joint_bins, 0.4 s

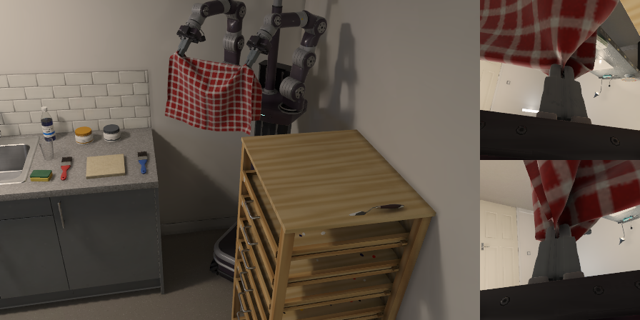R joints 4 -8 -6 103 7 46 -11, 462 -201 696, 71 3 -70, -6 100 -2, 2. L joints -22 -19 -10 116 -15 49 22, 376 106 692, 71 -8 -70, 10 99 -1, 2. Torso joints 982. Camera 1979 1026 1334, -74 -43 -52, -53 85 5

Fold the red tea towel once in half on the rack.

128 128 128 128 128 128 128 0 128 129 128 127 128 129 129 0 128
